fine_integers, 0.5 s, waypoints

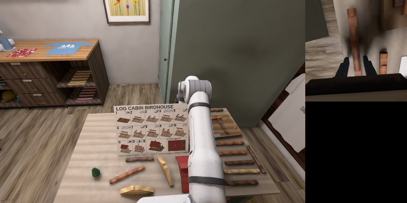R 749 -108 28, 0 0 -100, -100 1 0, 36. Base. Head -4 42. Camera 8 145 793, 75 -5 -66, -6 -100 0
74872,-10815,2833,-22084,22320,-11,3617,0,0,0,-627,7254

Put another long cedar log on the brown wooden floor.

74855,-10811,1705,-22087,22315,-21,917,-9,0,1,-627,7254
